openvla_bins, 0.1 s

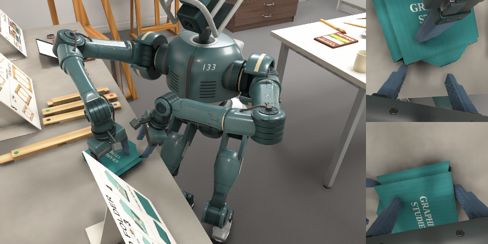R -219 125 1041, 8 74 67, -67 54 -52, 90. L -135 80 1102, -43 64 64, -30 -77 57, 65. Base. Camera 761, 0 -80 -60

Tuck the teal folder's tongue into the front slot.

128 128 128 128 128 128 207 126 128 128 127 123 113 150 128 128 128
